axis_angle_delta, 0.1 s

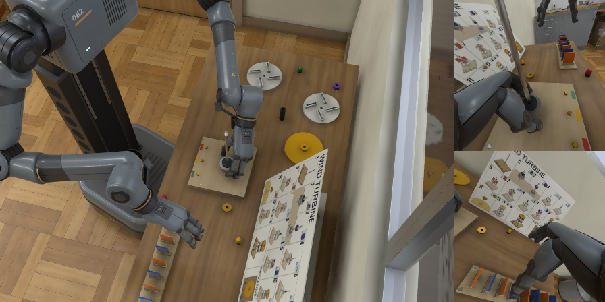R 532 -278 157, 3 0 -100, 98 18 3, 96, tips 17 -13 122, 29 106 123, 6 107 125, -18 107 121. L 502 1 39, -28 -34 -90, -75 66 -1, 62, tips 17 -7 124, 27 -86 124, 6 -86 124, -13 -40 63. Base. Camera 904 -566 1337, -29 40 -87, 84 55 -2

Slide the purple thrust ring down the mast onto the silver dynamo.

right thumb: 0.0 0.0 0.0; index: 0.0 0.0 0.0; middle: 0.0 0.0 0.0; ring: 0.0 0.0 0.0
left position: 0.4 0.4 0.8; gripper: 6.3; thumb: -0.1 0.0 0.0; index: 0.0 -0.1 0.0; middle: 0.0 0.0 0.0; ring: 0.0 0.0 0.3
base: 0.0 0.0 0.0
